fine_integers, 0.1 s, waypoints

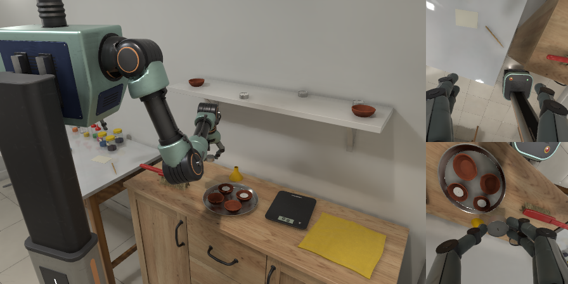R 443 -291 220, 29 9 -95, -29 96 0, 32, tips 0 -25 145, 12 24 146, -12 24 146. L 482 335 274, 0 0 -100, 0 -100 0, 126, tips 0 75 145, 12 -74 147, -12 -74 147. Base. Camera -648 -700 834, 85 31 -43, 33 -94 -2
44295,-29051,22049,-4173,28000,708,3162,0,-2464,14524,1152,2415,14618,-1151,2403,14594,48169,33500,27350,31408,-3,-29,12610,0,7514,14544,1152,-7408,14653,-1151,-7408,14653,0,0,0

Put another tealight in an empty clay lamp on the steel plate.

43886,-29817,19254,-3284,28180,495,1722,0,-2050,14416,1151,2146,14522,-1151,2057,14540,48184,33497,27346,31407,-2,-16,12610,0,7516,14543,1151,-7410,14652,-1152,-7410,14652,13,26,5
